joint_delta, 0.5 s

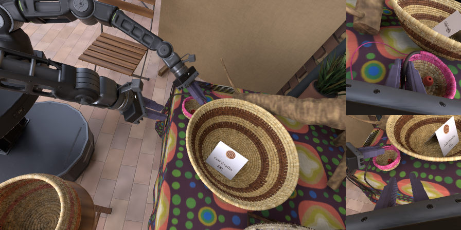R joints -8 27 2 96 -16 12 -9, 712 -80 144, 70 31 -64, 41 -91 0, 28. L joints 12 71 31 44 -13 20 -44, 881 90 46, 75 -44 -50, -50 -86 0, 13. Torso joints 373. Camera 711 -438 659, 7 57 -82, 98 11 15

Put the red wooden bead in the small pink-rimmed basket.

L499500499498500502501519
